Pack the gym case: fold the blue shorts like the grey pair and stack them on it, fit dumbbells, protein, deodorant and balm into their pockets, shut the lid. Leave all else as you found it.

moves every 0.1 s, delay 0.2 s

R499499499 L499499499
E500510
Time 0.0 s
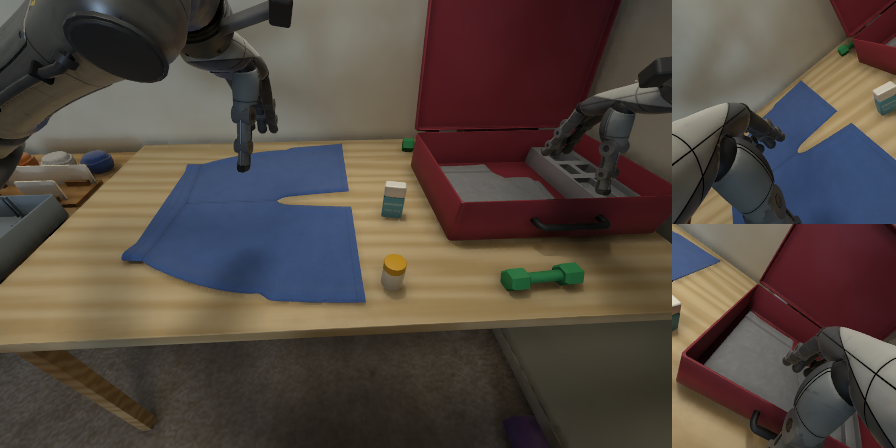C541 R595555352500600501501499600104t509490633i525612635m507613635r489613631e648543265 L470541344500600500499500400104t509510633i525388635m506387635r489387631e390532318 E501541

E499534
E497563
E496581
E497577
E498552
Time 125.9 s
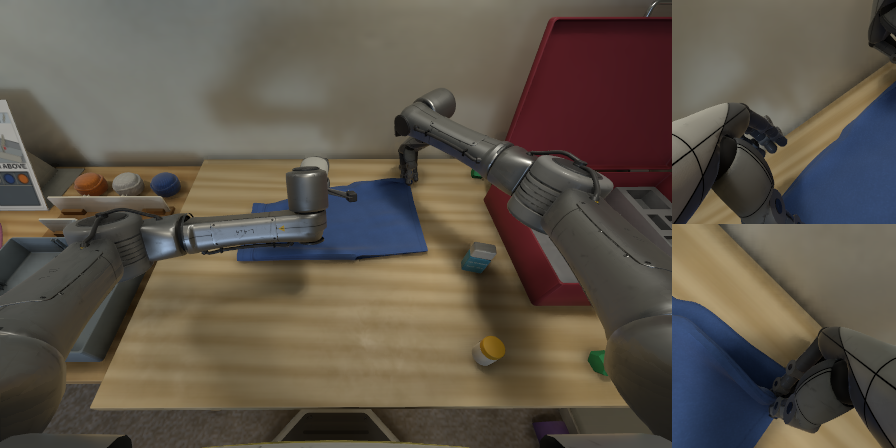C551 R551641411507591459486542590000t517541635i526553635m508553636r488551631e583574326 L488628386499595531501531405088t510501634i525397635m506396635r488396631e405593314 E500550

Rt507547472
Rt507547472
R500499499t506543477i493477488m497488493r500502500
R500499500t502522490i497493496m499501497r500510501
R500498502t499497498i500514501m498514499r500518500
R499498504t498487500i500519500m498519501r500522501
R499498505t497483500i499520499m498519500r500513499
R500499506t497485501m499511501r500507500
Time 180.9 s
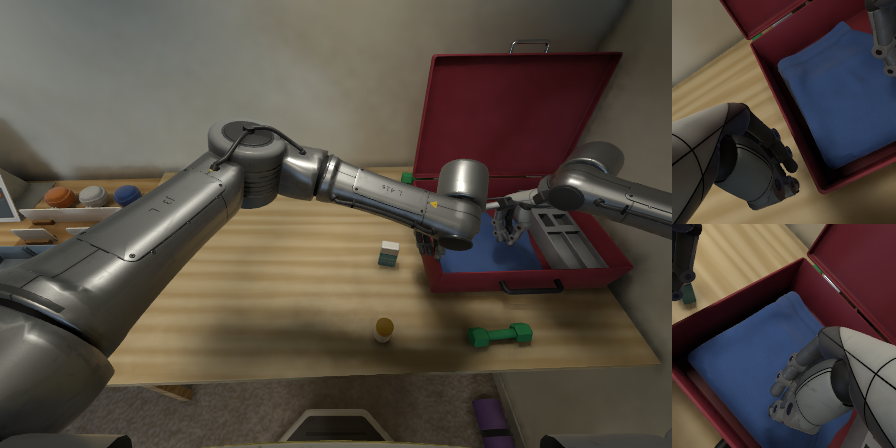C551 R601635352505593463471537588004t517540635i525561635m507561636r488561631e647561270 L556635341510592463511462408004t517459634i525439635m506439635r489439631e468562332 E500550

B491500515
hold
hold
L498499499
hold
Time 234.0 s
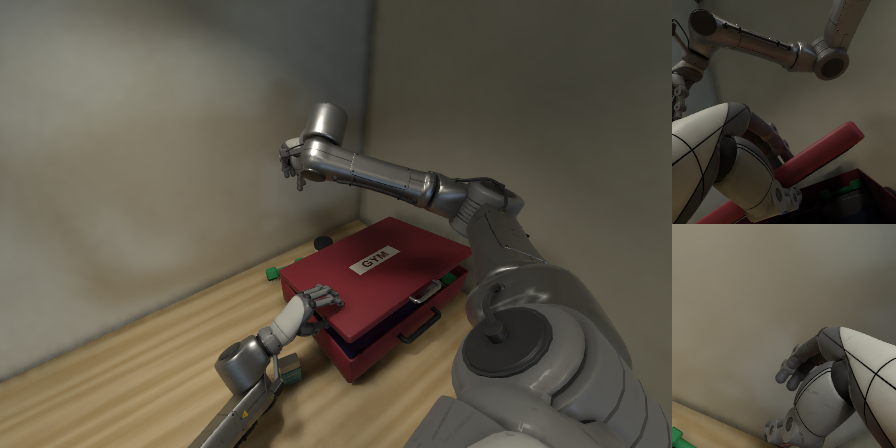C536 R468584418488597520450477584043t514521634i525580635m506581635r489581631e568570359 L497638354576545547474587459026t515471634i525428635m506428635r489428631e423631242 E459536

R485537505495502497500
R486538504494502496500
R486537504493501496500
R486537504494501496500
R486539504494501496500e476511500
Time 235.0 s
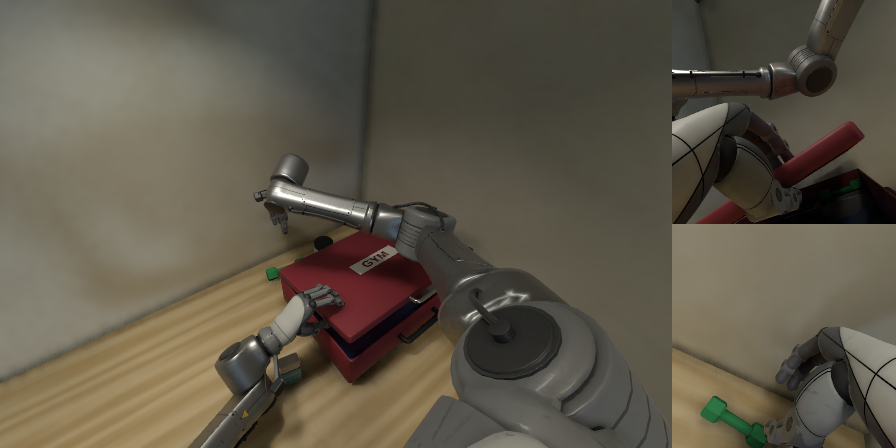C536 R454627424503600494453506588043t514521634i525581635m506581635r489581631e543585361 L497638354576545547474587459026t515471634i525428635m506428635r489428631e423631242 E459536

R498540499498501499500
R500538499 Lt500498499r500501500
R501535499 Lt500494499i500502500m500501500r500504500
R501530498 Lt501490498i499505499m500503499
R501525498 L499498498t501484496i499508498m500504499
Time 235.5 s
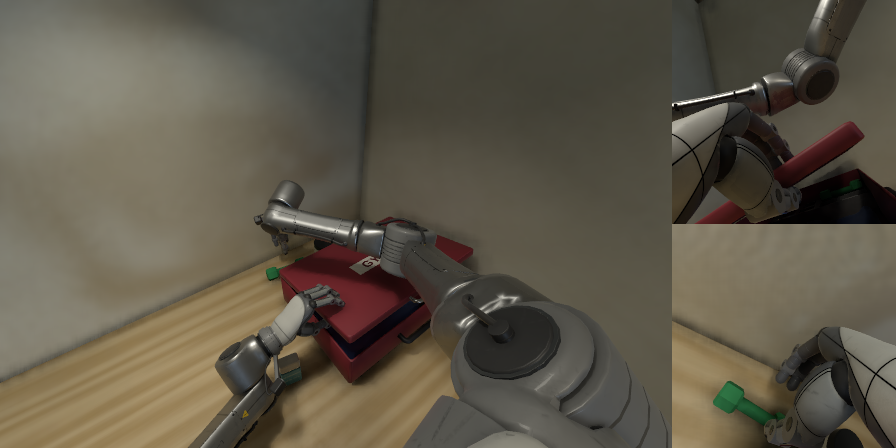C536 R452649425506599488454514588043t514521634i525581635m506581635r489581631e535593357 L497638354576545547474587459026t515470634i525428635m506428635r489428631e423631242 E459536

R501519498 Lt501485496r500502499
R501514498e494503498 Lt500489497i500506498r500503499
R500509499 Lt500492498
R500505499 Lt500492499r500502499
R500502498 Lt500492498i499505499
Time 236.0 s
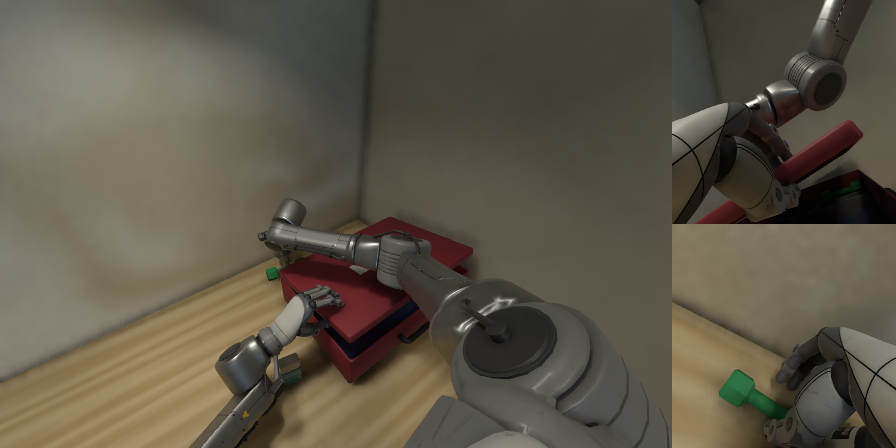C536 R453661425506599488454513588043t514521634i525581635m506581635r489581631e533598355 L497638354576544547474588459021t516467633i525429635m506429635r489431631e423631241 E459536

Lt500491498
Lt500491498i499504499m500502499r500501500
Lt500493498i500503499
Lt500493498
Lt499493499
Lt500492498i500504499
R500498499 Lt500489498i499506499
Lt500489497i499505499
Lt500490498
Lt499491498i500504499
Lt499492498
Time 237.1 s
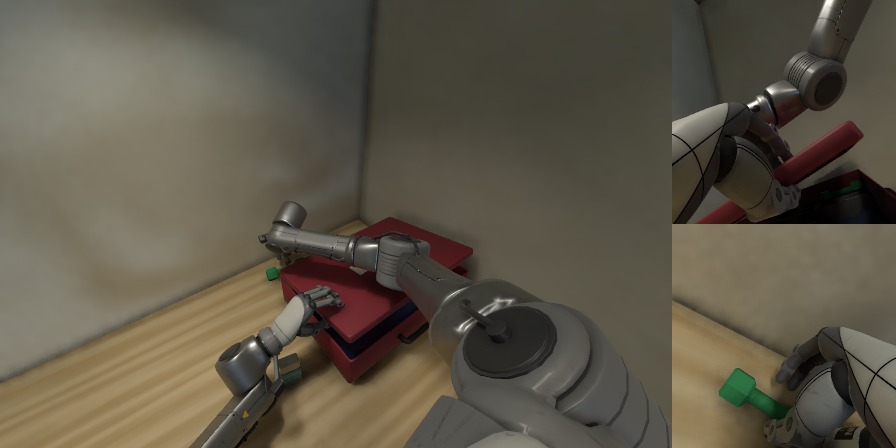C536 R453662425506599488454513588043t514521634i525581635m506581635r489581631e532599354 L497638354576544547474588459022t516467633i524430635m506429635r489431631e423631241 E459536

Lt499493498
R500500499 Lt499493498i499503499
R500504500 Lt499493499
R500507500500499499500 Lt499492498i499504499
R500509501 Lt499489498i500505499
R500510501500500500500 Lt499489498
R500510499 Lt499490498i500504499
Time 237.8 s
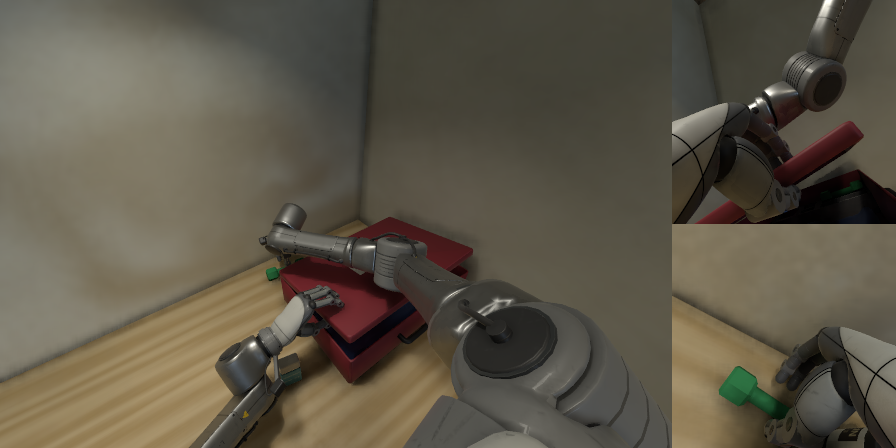C536 R453665426507599488454514588043t514521634i525581635m506581635r489581631e531599354 L497638354576545547474587459022t516468633i524430635m506429635r489431631e423631241 E459536

R500510498 Lt499491498
R501510498 Lt499493498i500503499
R500509498 Lt499494499m500501500
R500507498 Lt499495499i500502500
R500504498 Lt499494499
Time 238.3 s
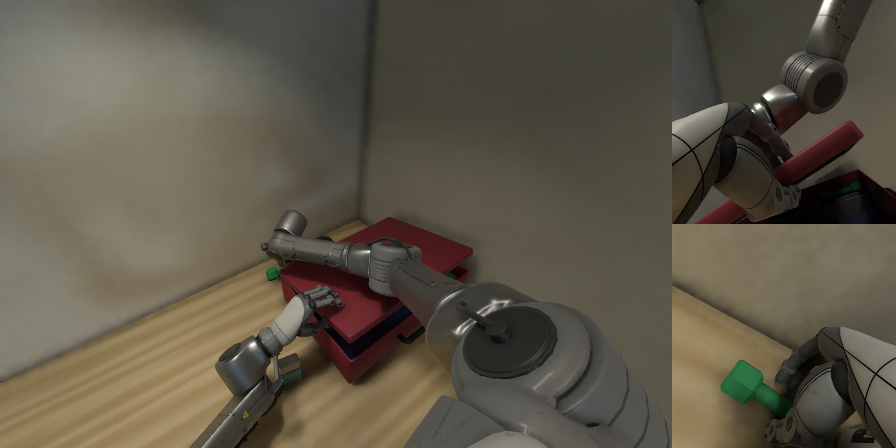C536 R453671426507599488454514588043t514521634i525581635m506581635r489581631e528601353 L497638354576544547474588459022t516468633i525429635m506429635r489431631e424631241 E459536

R501502497 Lt499493499
Lt499494499r500501500
Lt499496499i500501500m500501500
R500498499 Lt499497499m499500500
Lt498498499i500499500m500499500
Lt499498500
Rt501505500i500497500m500496500r500497500 Lt499497500
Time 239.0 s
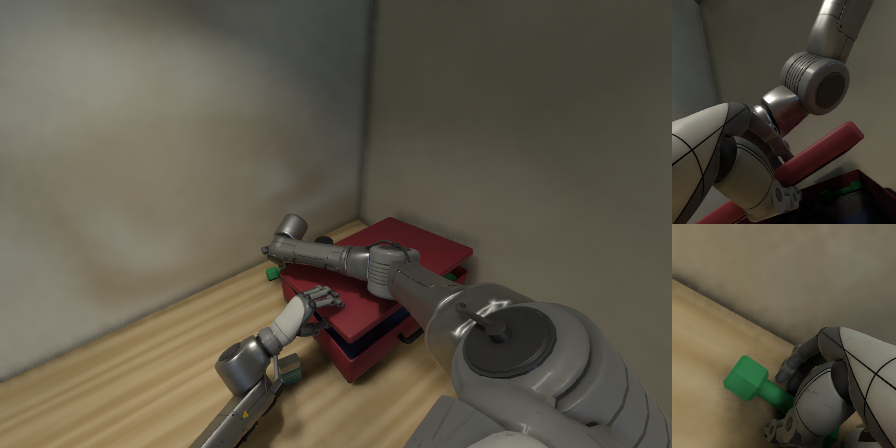C536 R453674426507599488454514588043t514521634i525581635m506581635r489581631e528602352 L497638354576545547474587459025t515470634i525429635m506429635r489431631e423631241 E459536

Rt501506500i500495500m500495500r500495500 Lt500493499i499502499m500501500
Rt501506500m500495500r500495500 Lt501491498i499503499m500502500
Rt501505500i500495500m500495500r500495500 Lt501492498
Rt501504500i500495500m500495500r500495500 Lt500494499
Rt501504500m500495500r500495500 Lt500494499r500501500
Rt501504500i500495500m500495500r500495500 Lt500493498
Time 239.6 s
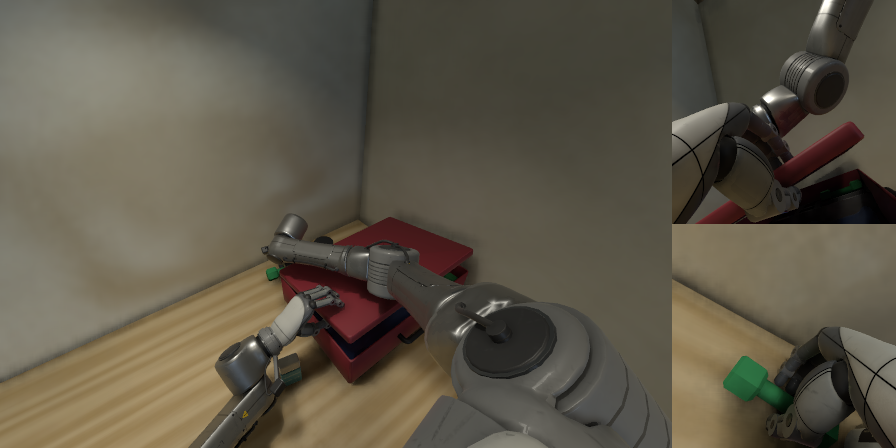C536 R453674426507599488454514588031t515528634i525575635m506575635r489575631e527602352 L497638354576545547474587459024t515469634i524429635m506429635r489431631e423631241 E459536

Rt501504500i500495500m500495500r500495500 Lt500493498
Rt501504500i500495500m500495500r500495500 Lt500494499r500502499
Rt501504500i500495500m500497500r500495500 Lt500494499
Rt501507498i499496499m500497499r500499500 Lt500492498i500504499m500502499
Rt503525490i498487495m500493496r500496499 Lt500491498
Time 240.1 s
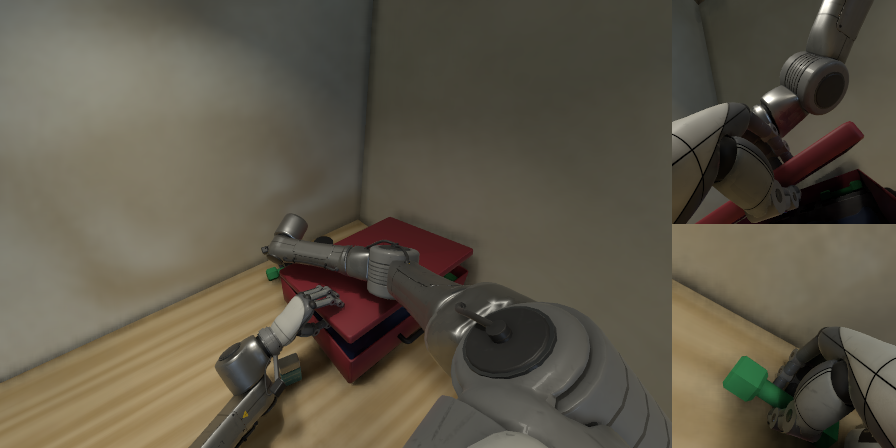C536 R453674426507599488454514588019t516533634i525568636m506568636r489568631e527602352 L497638354576545547474587459023t515469633i524429635m506429635r489431631e423631241 E459536

Rt505540480i497478490m500488494r500493497 Lt500492498i500503499r500501500
Rt506543477i497475489m499486494r500492497 Lt500493498
Rt505542477m499486494 Lt500492498i500503499
Rt505542477m499486494 Lt500491498i500504499m500502499r500502499
Rt505542478 Lt500488498i499506499m500503499r500503499
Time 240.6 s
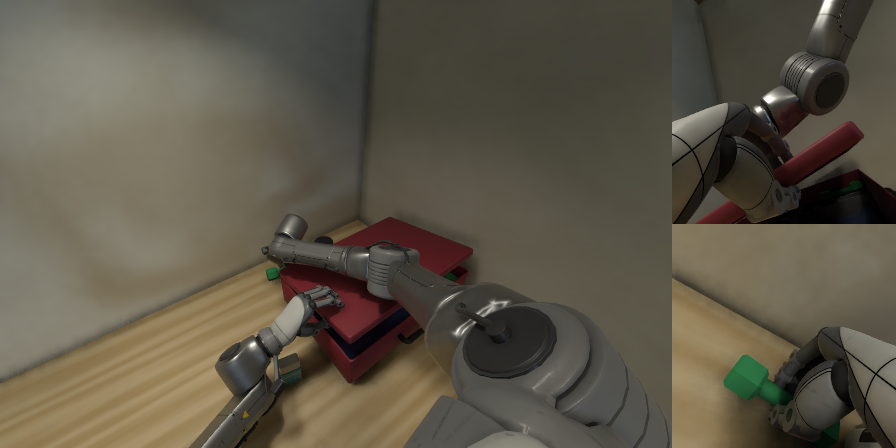C536 R453674426507599488454514588014t516537634i525566635m506567635r489567631e527602352 L497638354576545547474587459022t516468633i525430634m506429635r489431631e423631241 E459536

Rt505542478 Lt500487497
Rt505542478 Lt500487497
Rt505542477 Lt500489497r500502500
Rt505542477 Lt499492498i500504499
R500496498t505542477 Lt499493499m500502499
Rt505542477 Lt499494499i500503499
Rt505541478 Lt499494499
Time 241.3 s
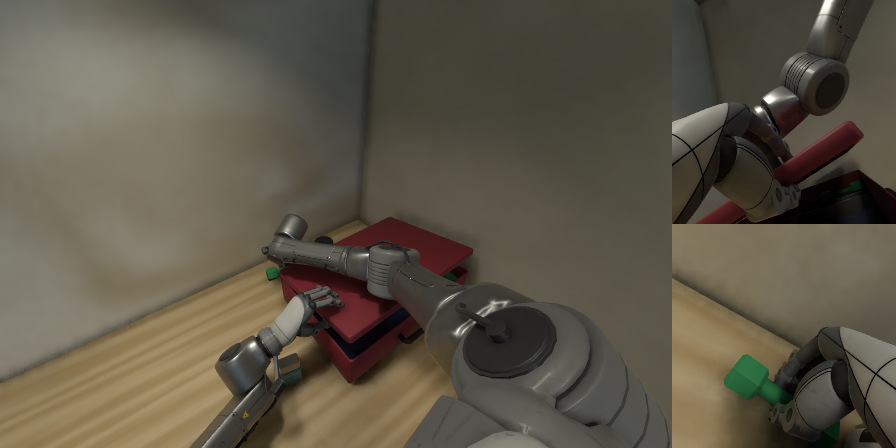C536 R453674426507599488454514588014t516537634i525566635m506567635r489567631e528602352 L497638354576544547474588459022t516468633i525430635m507429635r489431631e424631241 E459536

Rt505541478 Lt499493499i500502500m500501500
Rt505541478 Lt499494499
Rt505541478 Lt499494499
R499495498t504541478 Lt499495499i500501499m499500500
R499492498t504541478 Lt499496499i500500499m500499500r500501500
R500487499t504541478 Lt499498500i500499500
R500483499t504541478 Lt499496499
R500477498t504541478 Lt500492498i499502500m500501500r500502499
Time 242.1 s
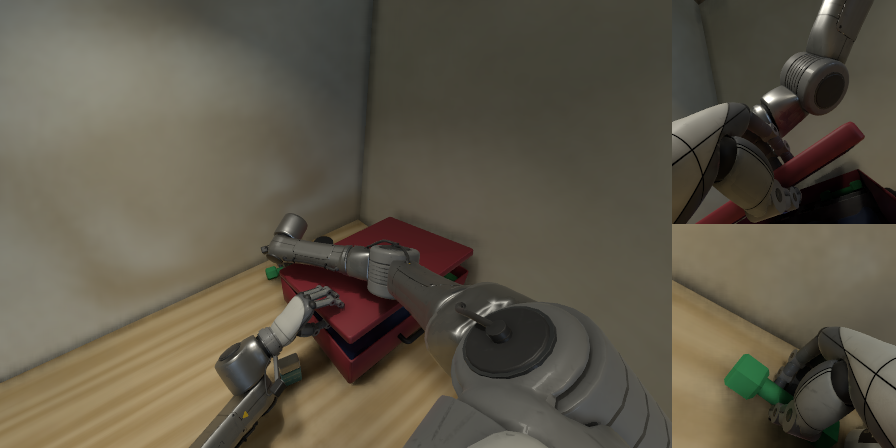C536 R453673426507599488454514588014t516537634i525566635m506567635r489567631e528602352 L497638354576545547474587459024t515470634i525430635m506429635r489432631e423631241 E459536

R500473498t504541478 Lt501490498i499503499
R500468499t504541478 Lt501491498
R499464498t504541478 Lt500492498r500501500
R500459498t504541478e506483510 Lt500492498m500502499
R501455497500500500500t504541478 Lt500491498i500503499
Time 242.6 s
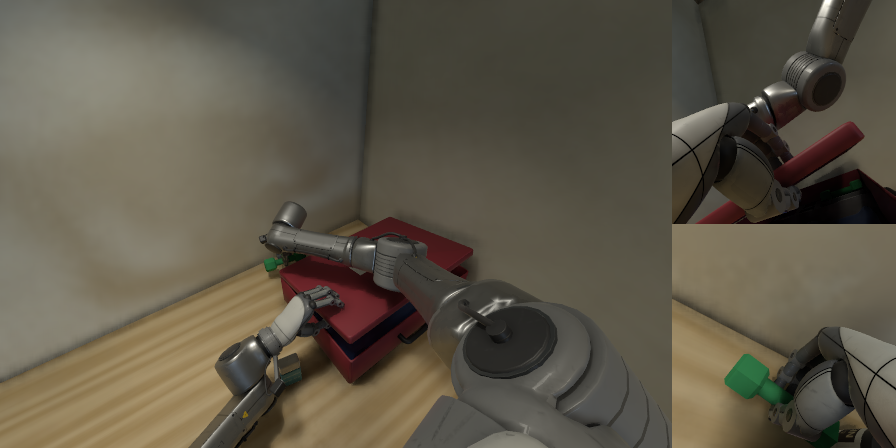C536 R453662426506599488454513588014t516537634i525566635m506567635r489567631e531598354 L497638354576545547474587459023t515469634i524430635m506429635r489432631e423631241 E459536

R501453497501500500500t504541478 Lt500490498i500505499r500503499
R501452497502500501500t504541478 Lt500489498
R502453495504500502500t504541478 Lt500489497m500503499
R505452494505500503500t504541478 Lt500489498
R507452493506500503500t504541478e518484505 Lt500491498m500502500
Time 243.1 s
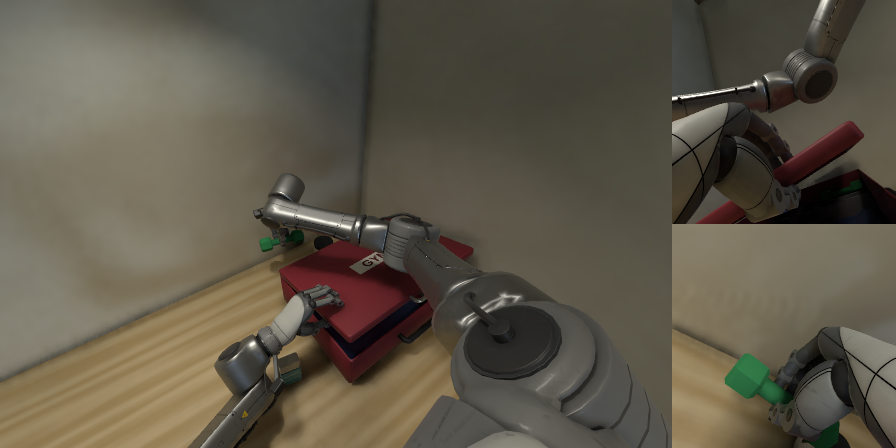C536 R453639425506599491454511588013t516537634i525566635m506567635r489567631e537589359 L497637354576545547474587459022t516468633i525430635m506429634r489432631e423631241 E459536

R509453492506500504500t503541478 Lt500492498
R511454492506500504500t503541478 Lt500492498i500504499
R512455491507500503500t503541478 Lt499493498i500503499r500502499
R513455490507500503500t503541478r500492497 Lt499494499i500502500
R513455489506500503500t503541478 Lt499494499m500501500
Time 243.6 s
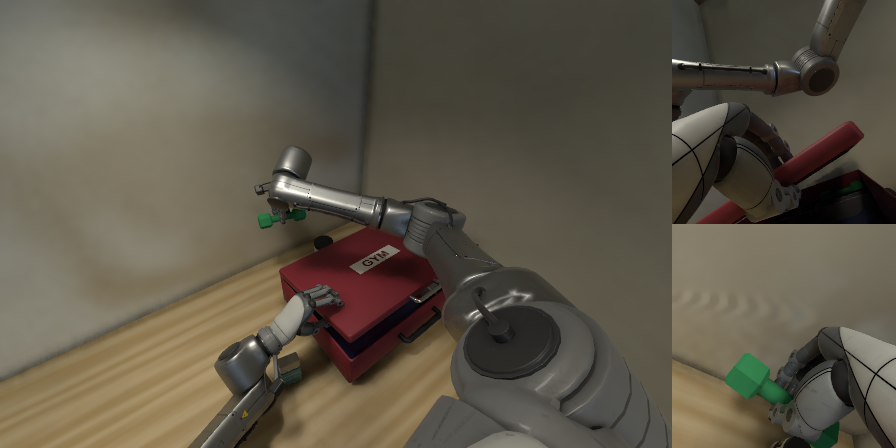C536 R457615423499600502454498589013t516537634i525566635m506566635r489566631e548582361 L497637354576544547474588459022t516468633i525430635m507429635r489432631e423631241 E459536

R513456489506500503500t503541478 Lt499493499r500501500
R513457488506501503500t503541478 Lt499493499
R514458487506502503500t503541478e516483500 Lt499494499i500501500
R514457486505502502500t503541478 Lt499496500i499500500m500500499r499500500
R514458484505502502500t503541478 Lt499497500i500499500m500499500
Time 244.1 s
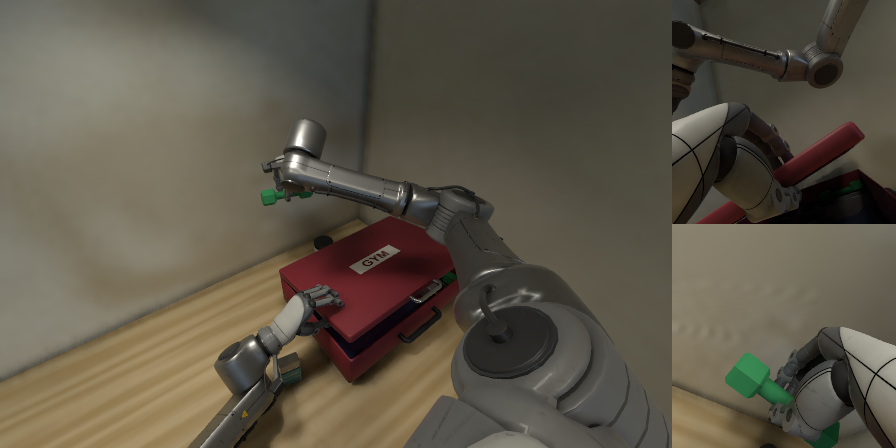C536 R463593419493599515455484588013t516537634i525566635m506566635r488566631e559575361 L497637354576545547474587459023t515469634i525430635m507429635r489432631e423631241 E459536

R515459483505502503500t503541478 Lt499498500
R516460482506502503500t503541478 Lt499498499i500498500
R517461481505502502500t503541478 Li500499500r501500500
R517464481505502502500t503541479 Lm500499500
R516467482504502502500t502541479 Lt500495499i500501500m499500500
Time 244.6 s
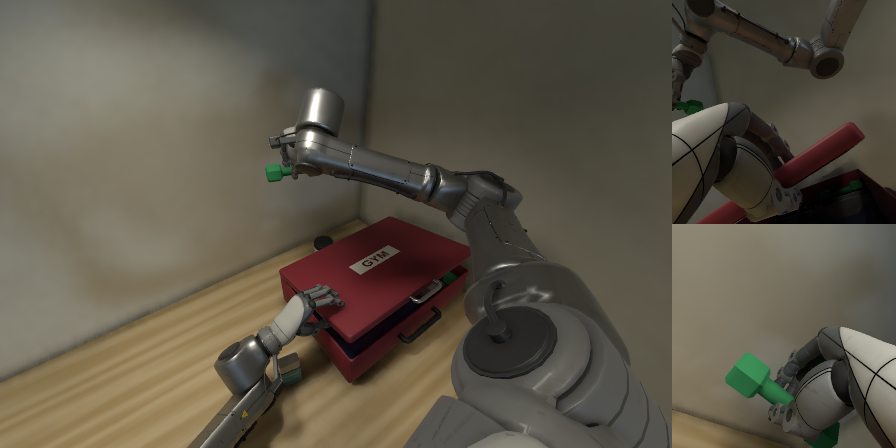C536 R471572412488596525459472587013t516537634i525566635m506566635r488566631e568567360 L497637354576545547474587459027t515471635i525429635m507428635r488431631e423630241 E459536

R515473484504502501500t502541478 Lt501490498i500504499m500501499r500501500
R513477486503502501500t502541478 Lt501485497i499506499m500503499
R496502501499499500500t502541478 Lt501485496i499506498m500503499r500502500
Rt502541478m500488495 L500499498500500500500t501487497r500503499
Rt502541478 Lt500489497i500506498m500503499
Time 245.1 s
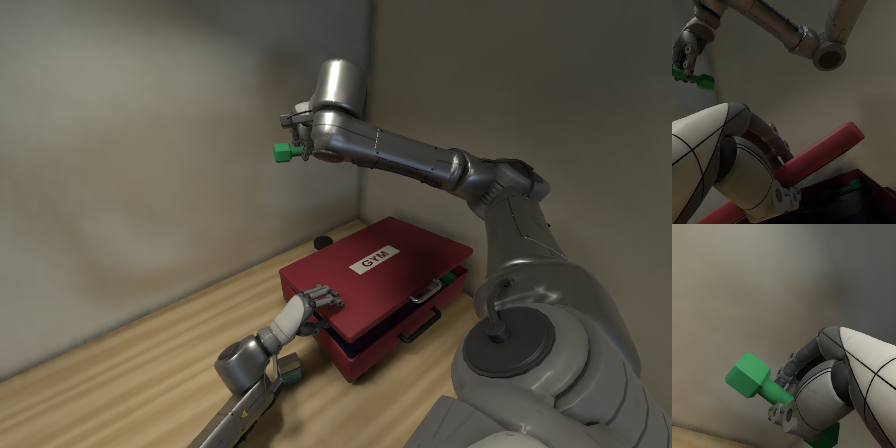C536 R479557404486593534464464586013t516537634i525566635m506566635r488566631e575560358 L497637354576545547474587459023t515469634i525430635m506429634r489431631e423630242 E459536

Rt502541478 Lt500490497r500504499
Rt502541478 Lt500490497r500503499
Rt502541478 Lt500490498
Rt502541478 L500497499t500489498i499506499e488491507
Rt502541478 Lt500487497i499507498m500503499e479486510
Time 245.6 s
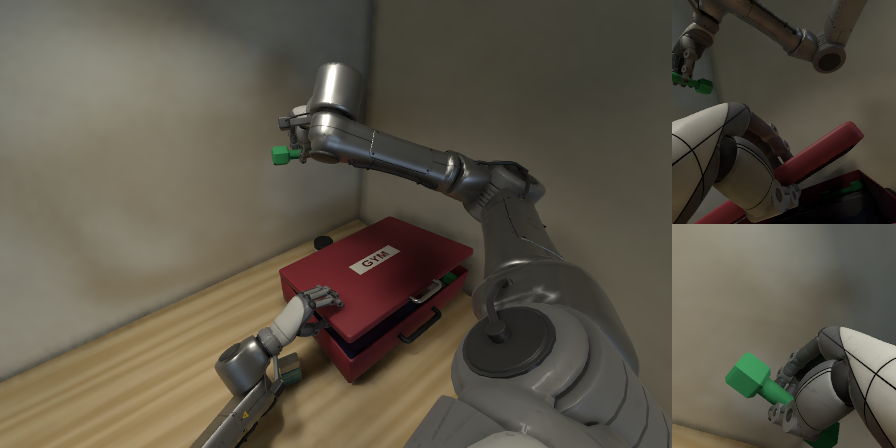C536 R477560406486594531462466586013t516537634i525566635m507566635r488566631e573561359 L497638354576544548475588459021t516467633i525430634m506429634r489431631e423631241 E459536

Rt502541478 Lt500487497i499506499e478484511
Rt502541479 L500499498t500489498i500505499m500502500e480483512
Rt502541479 Lt500491498i500504499e480481512
Rt502541478 Lt499492499i500504499e481480513
Rt502541478 Lt499494499i500502500m500501500r500501500e482479514
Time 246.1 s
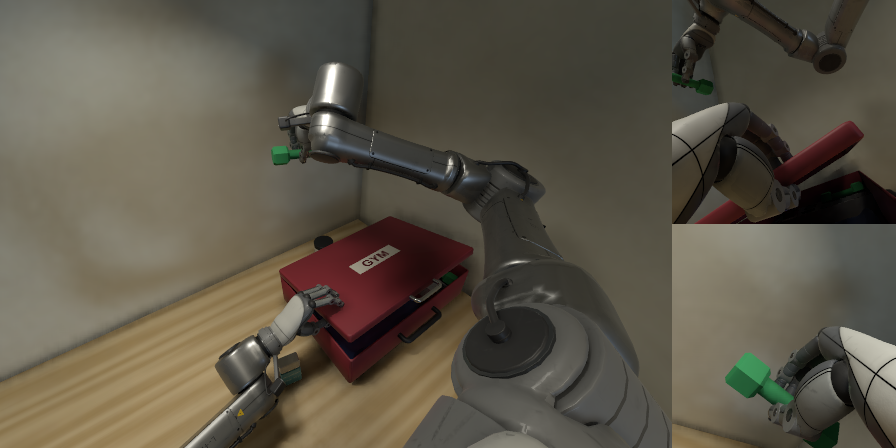C536 R477560406486594531462466586013t516537634i525566635m507566635r488566631e573561359 L497637354576544548475588459021t516467633i524430635m507430634r489432631e415626244 E459536

Rt501541478 Lt499496499i500501500e483478515
Rt501541479 Lt499496499i500499500m500499500e484476517
Rt501541479 Lt499498500r500501500e485473519
Rt501541479 Lt499498500e487469521
Rt501541478 Lt499496499e489465524
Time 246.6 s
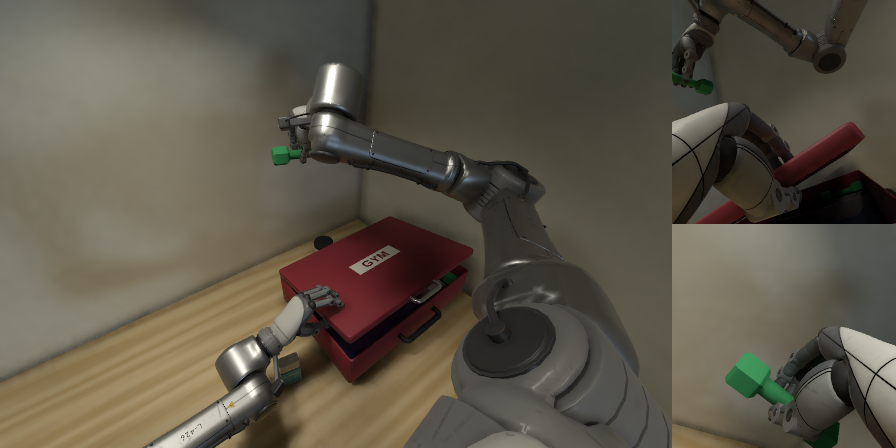C536 R477560406486594531462466586013t516537634i525566635m507566635r488566631e573561359 L497637354576544548475588459024t515470634i525430635m507430635r489432631e407616250 E459536

Rt501541478 Lt500494499e493461527
Rt501541479 Lt500494499e497460528
Rt501541479 L500496499t500496499m500499500r500499500
Rt501541479 L500495499499500500500t500499500i500498501m500498501r500496500
Rt501541479 L499492499498500499500t500502500i500497500m500497500r500494500
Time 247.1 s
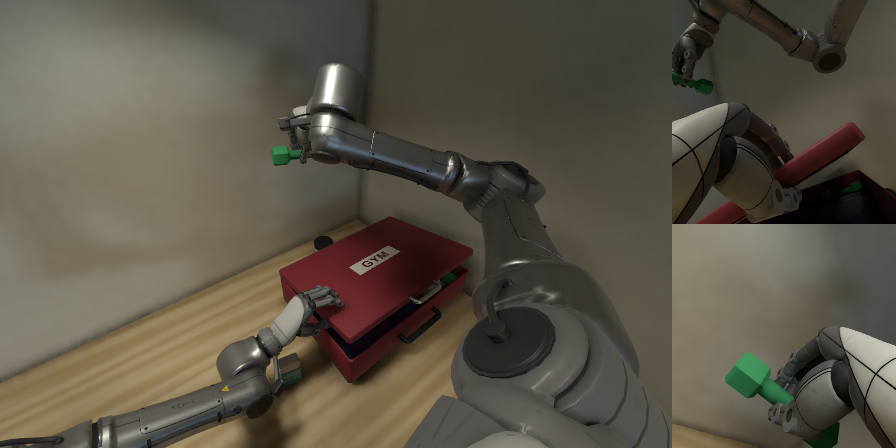C536 R477560406486594531462466586013t516537634i525566635m507566635r488566631e573561359 L497638354576544548475588459025t515470634i525429635m507429635r489432631e401599262 E459536

Rt501541479 L498489499497500497500t500502500i500497500m500498500
Rt501541479 L497486501496500496500m500499500
Rt501541479 L497484502496500495500
Rt501541479 L496481502496499494500
Rt501541479 L494480503495499493500t501496500
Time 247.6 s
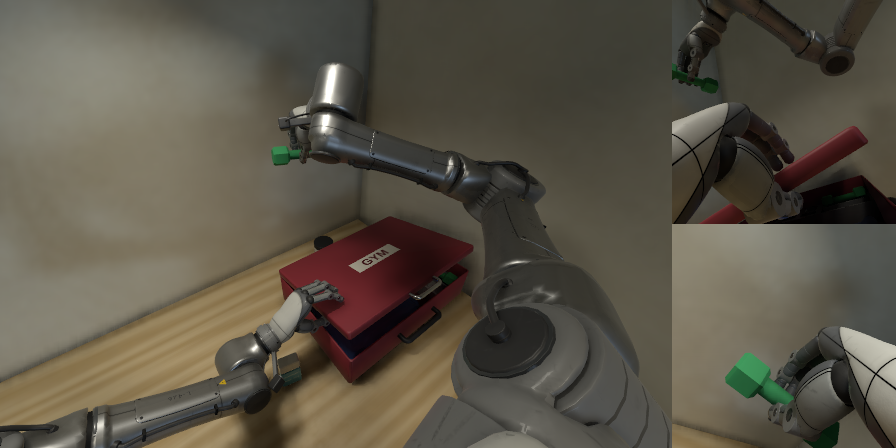C536 R477560406486594531462466586013t516537634i525566635m507566635r488566631e573561359 L496634355578543546478587455033t514475634i525426635m507426635r489426631e400596262 E459536

Rt501541479 L493478505494499491500
Rt501541479 L493476506494498490500t501495500
Rt501541479 L491475509493498489500t501494499e498494502
Rt500541479 L490474510493498488500
Rt500541479 L490475511493497488500t501494499
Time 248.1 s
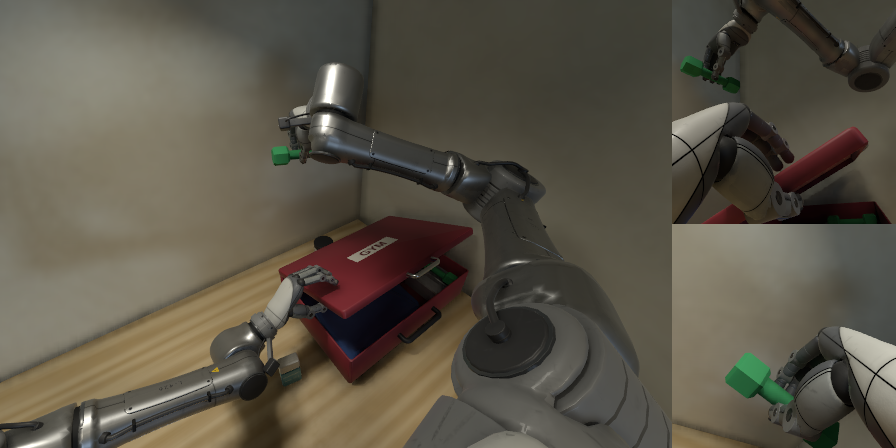C536 R477560406486594531462466586013t516537634i525566635m507566635r488566631e573561359 L493623358583535544492584447033t514476635i525426635m507426635r489426631e397595262 E459536

Rt500541479 L489476511493496489500
Rt500541479 L488477512492496489500t501495500e499495502
Rt500541479 L487478513492497489500
Rt500541479 L487479515493496489500
Rt500541479 L486479516493496489500
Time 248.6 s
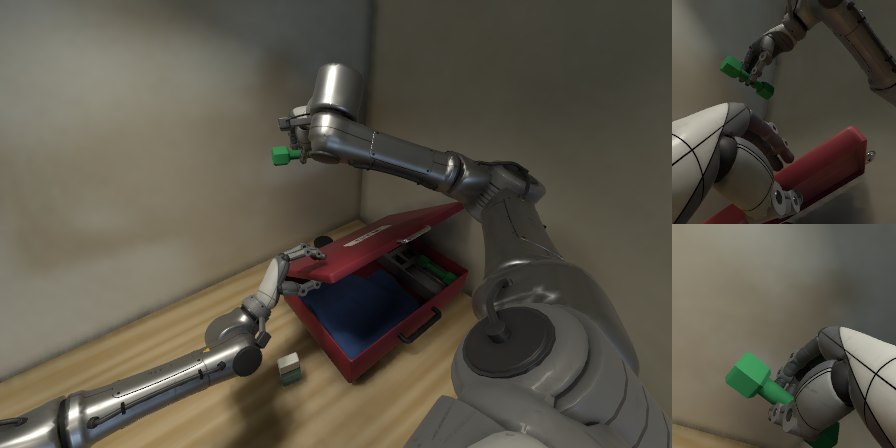C536 R477560406486594531462466586013t516537634i525566635m507566635r488566631e573562359 L488611365587523545513575436031t515473634i525426635m507426635r489426631e396593262 E459536

Rt500541479 L486480516492496489500
Rt500541479r501493497 L485481517492495490500e501490507
Rt500541479 L485483518492495490500e501484510
Rt500541479 L484484519492495490500t500498499
Rt500541479r500494498 L484485519491495490500
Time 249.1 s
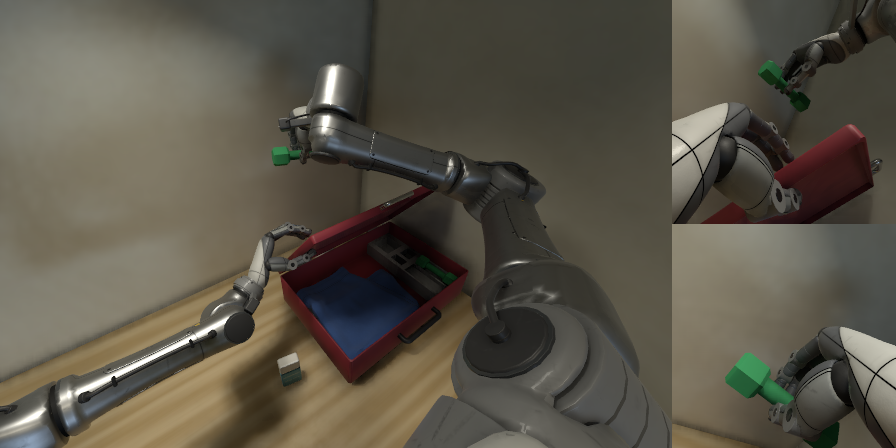C536 R477561406486594531462466586013t516537634i525566635m507566635r489566631e573562359 L480600374587511548532561427029t515471634i525426635m507426635r489426631e396590263 E459536

Rt500541479 L483487518491495490500
Rt500541479 L482489518491495491500t500499500
Rt500541479 L482490519491494491500
Rt500541479 L482491520491494491500t500500501e507482512
Rt500541479r500493497 L483493520491494491500
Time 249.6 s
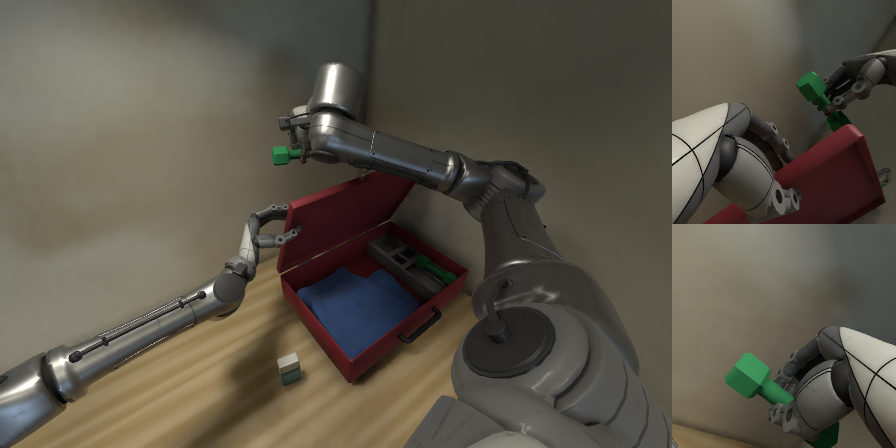C536 R477560406486594531462466586013t516537634i525566635m507566635r489566631e573561359 L471593385584503554549541423029t515471634i525426635m507426635r489426631e396583267 E459536

Rt500541479 L483494520491494492500
Rt500541479 L482495521490494492500t500500499
Rt500541479 L482497520490495492500t500500499
Rt500541479r500494498 L484498519491495493500
Rt500541479 L486499516492495494500t500501500
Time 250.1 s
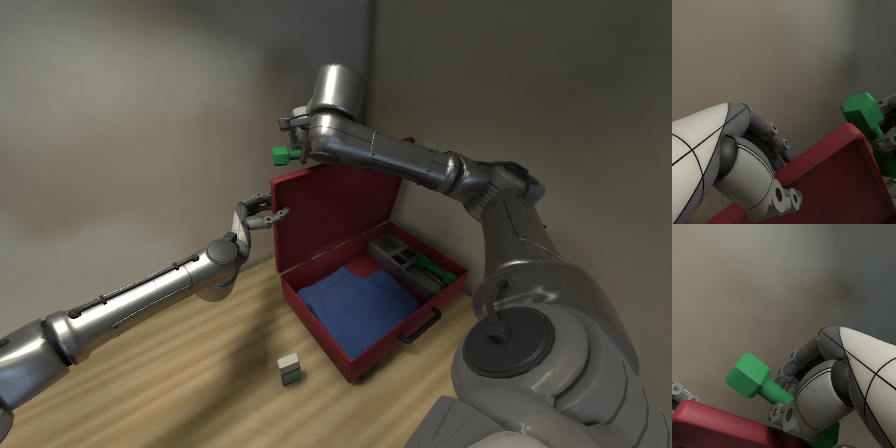C536 R477561406486594531462466586013t516537634i525566635m507566635r489566631e573562359 L461590398578499563562518424030t515472635i525426635m507426635r489426631e399574272 E459536

Rt499541479 L488500514492495495500
Rt499541479 L490501511493496495500
Rt499541479 L492501509494497496500
Rt499541479 L493501507495497497500
Rt499541479 L494500505496498498500
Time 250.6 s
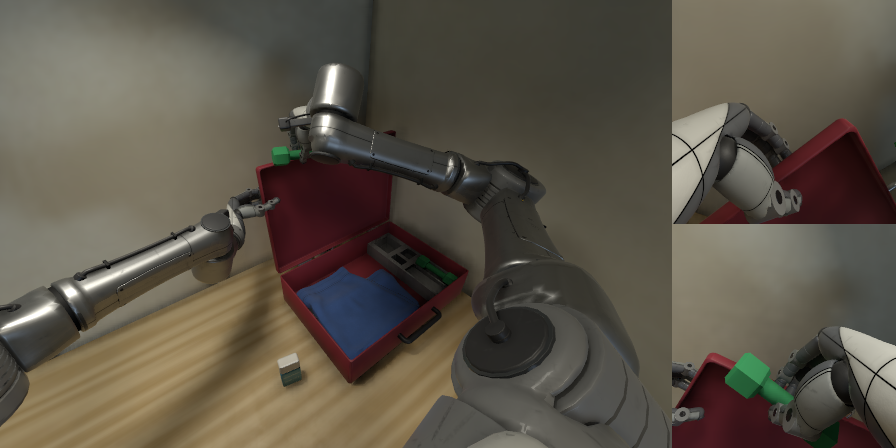C536 R477561406486594531462466586013t516537634i525566635m507566635r489566631e573561358 L454591408572500569569498428030t515472634i525426635m507426635r489426631e404567277 E459536

Rt499541479 L497499502498498499500
R500497497t499541479 L498500500499499500500i500502500
Rt499541479 L500500498499500500500
Rt499540479 L500499498
Rt499540479 Li500503500
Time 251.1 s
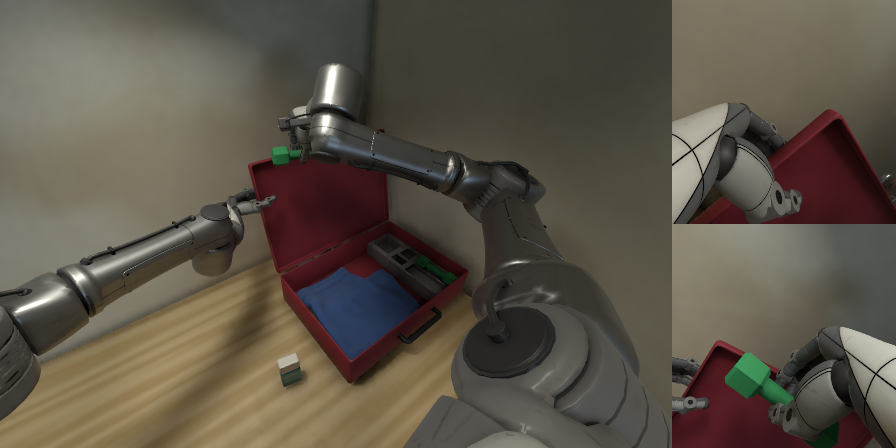C536 R477561406486594531462466586013t516537634i525566635m507566635r489566631e573561358 L451592411570501571571492430031t515473634i525425635m507426635r489426631e408564279 E459536

Rt499540479
Rt499541479
Rt499541479 Li499503499
Rt499540479 L501498497
Rt499540479 L502498497
Rt499540479
Rt499540479
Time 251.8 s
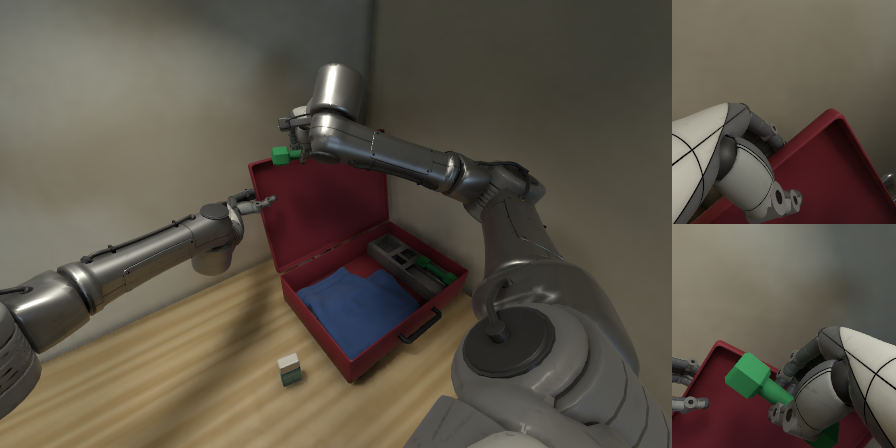C536 R477561406486594531462466586013t516537634i525566635m507566635r489566631e573561358 L451592411570502571571491430030t515473634i525426635m507426635r489426631e408563279 E459536

Rt499540479
Rt499540479
R501498497t499540479
R503499497500501500500t499540479
R505500497500502500500t499540479 Li500502500
R508502497500503499500t499540479
R512505497500504499500t499540479
R515508497499506499500t499540479
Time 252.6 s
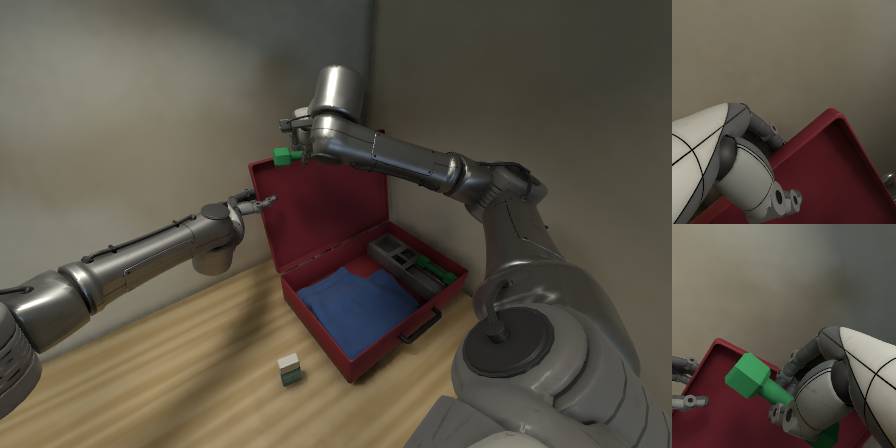C536 R478561405486594531463466587013t516537634i525566635m507566635r489566631e574562358 L451592411570502571571491430030t515473634i525426635m507426635r489426631e408563279 E459536

R519511498499507499500t498540479
R523513498499508499500t498540479
R527516498498509499500t498540479
R531519498498511498500t498540479
R534522499498512498500t498540479
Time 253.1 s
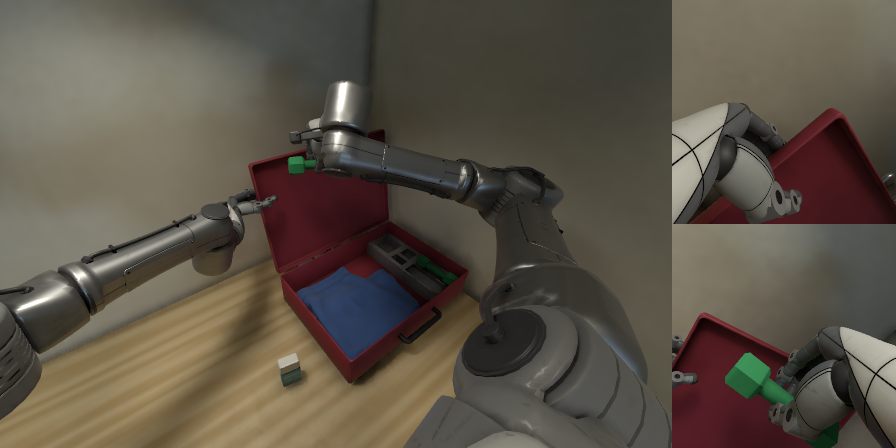C536 R486567405491595531471467590013t516537634i525566635m507566635r489566631e581563355 L451592411570502571571491430030t515473634i525426636m507426635r489426631e408563279 E459536

R535524499498513498500t498540479 Li500501499
R534524499498513498500t498540479
R534525499498513498500t498540479e516502489
R534525500498513498500t498540479
R534525501497514499500t498540479
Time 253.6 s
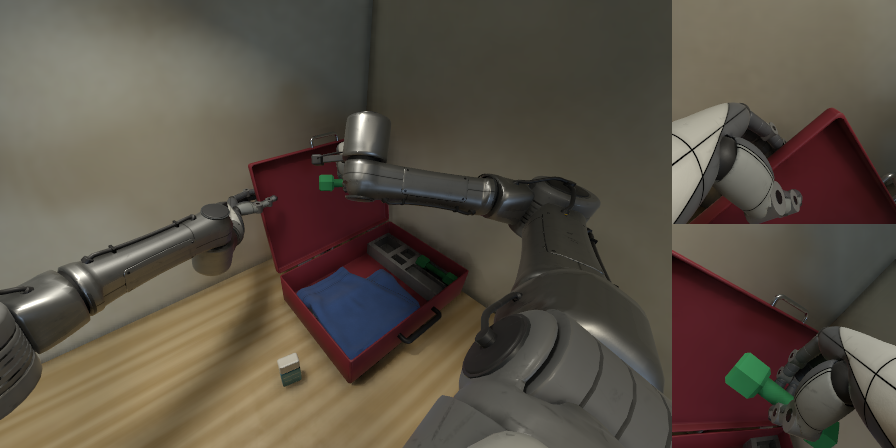C536 R505581406500596528492472596013t516537634i525566635m507566635r489566631e591564348 L451592411570502571571491430030t515473634i525426635m507426635r489426631e408563279 E459536

R534524502497514501500t498540479
R534525502497514501500t498540479
R534525502496515501500t498540479 Li500502500
R534527503496515501500t498540479
R534529503497514500500t498540479e508510490
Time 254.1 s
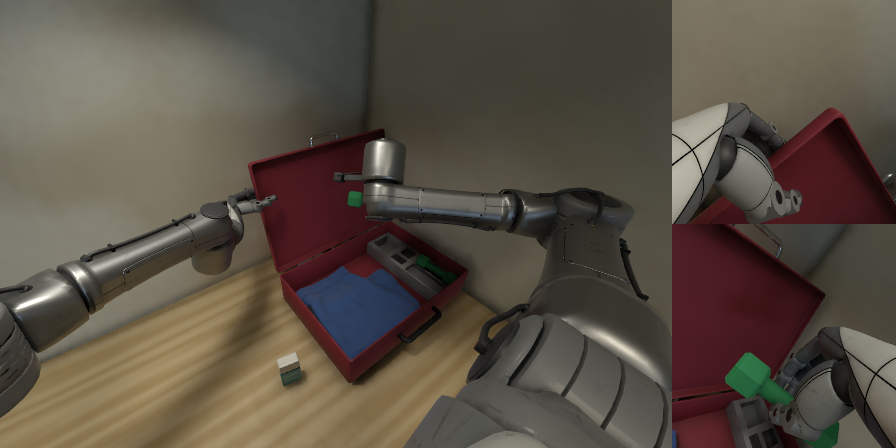C536 R524595408506597522516477596013t516537634i525566635m507566635r489566631e600566341 L451592411570502571571491430030t515473634i525426635m507426635r489426631e408563279 E459536

R533528502497514500500t498540479 L500498497
R532527501497515501500t498540479 Li500502500
R531528501497515501500t498540479
R531528501497514501500t498540479e503513494
R530529500497514501500t498540479
